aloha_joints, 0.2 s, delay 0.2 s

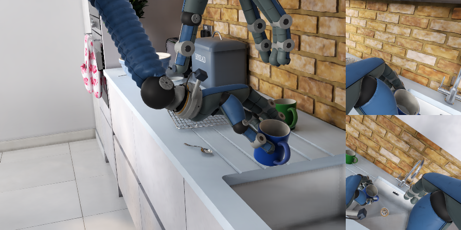R joints 156 2 -2 115 6 -4 -8, 685 -287 357, 0 0 -100, 100 0 0, 154, tips 26 -17 196, 37 167 198, 7 168 200, -22 168 194. L joints 98 -15 34 74 38 60 8, 872 -125 119, 61 -42 -67, -70 -68 -20, 70, tips 26 -26 198, 36 -121 200, 7 -123 200, -22 -119 193. Torso joints 450. Camera 360 -1053 496, 26 92 -29, 96 -28 -6
[1.719, -0.254, 0.588, 1.288, 0.659, 1.047, 0.134, 0.46, 0.026, -0.026, 0.198, 0.036, -0.121, 0.200, 0.007, -0.123, 0.200, -0.022, -0.119, 0.193, 2.726, 0.029, -0.027, 2.007, 0.106, -0.067, -0.145, 1.00, 0.026, -0.017, 0.196, 0.037, 0.167, 0.198, 0.007, 0.168, 0.200, -0.022, 0.168, 0.194, 0.450]

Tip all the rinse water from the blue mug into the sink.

[1.705, -0.252, 0.608, 1.275, 0.648, 1.057, 0.098, 0.36, 0.027, -0.049, 0.194, 0.036, -0.106, 0.198, 0.007, -0.117, 0.198, -0.022, -0.116, 0.193, 2.723, 0.030, -0.027, 2.008, 0.105, -0.063, -0.146, 1.00, 0.026, -0.017, 0.196, 0.037, 0.167, 0.199, 0.007, 0.168, 0.200, -0.022, 0.168, 0.194, 0.452]
